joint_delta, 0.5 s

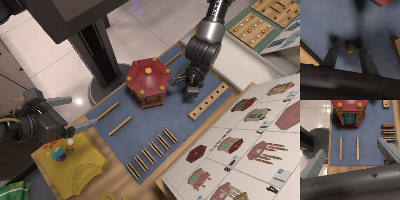R joints 106 68 -95 124 -55 31 57, 426 -250 268, 0 67 -74, 97 17 15, 109. L joints 98 10 -128 87 -54 10 32, 551 135 29, -1 0 -100, -71 71 0, 42. Torso joints 726. Base. Camera 666 -186 703, -28 23 -93, 67 74 -1

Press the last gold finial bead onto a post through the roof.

R498500499500501498499500 L482504516488487488487500 T502 B500500500
